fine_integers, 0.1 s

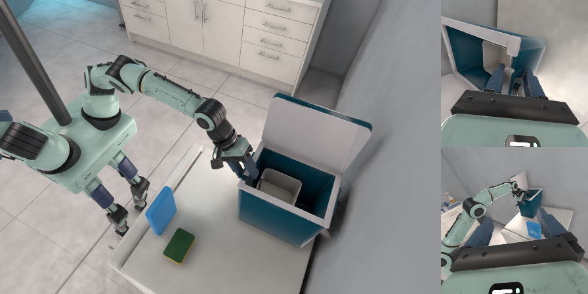R 194 -252 446, 76 64 -13, 64 -77 -6, 94. L 661 53 213, 56 0 -83, -83 0 -56, 42. Camera 761 -360 877, -26 55 -79, 89 45 3
19406,-25194,44573,-19464,-6473,-16724,9400,66076,5340,21316,-18788,18834,-5814,4201

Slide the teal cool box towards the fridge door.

19346,-25192,44572,-19462,-6473,-16726,9400,64751,5297,21754,-18663,18741,-5958,3206
